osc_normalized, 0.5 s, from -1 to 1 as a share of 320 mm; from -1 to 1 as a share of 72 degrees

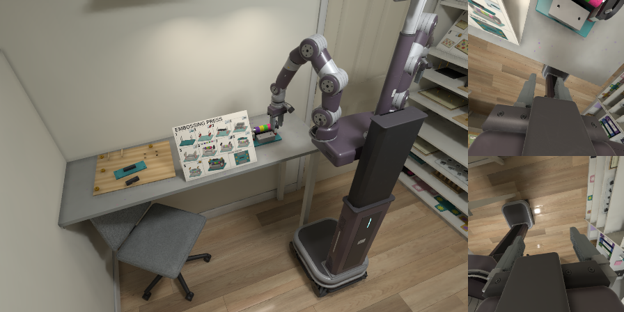R 230 -471 329, 0 0 -100, 0 -100 0, 94. L 293 314 220, 0 0 -100, 22 -98 0, 40. Base. Camera -844 913 1094, 73 -22 -65, -34 -94 -5

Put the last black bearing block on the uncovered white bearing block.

[-0.001, 0.000, 0.000, 0.000, 0.000, 0.000, -1.00, -0.082, 0.039, 0.017, 0.002, 0.001, -0.158, 0.14, 0.000, 0.000, 0.000]
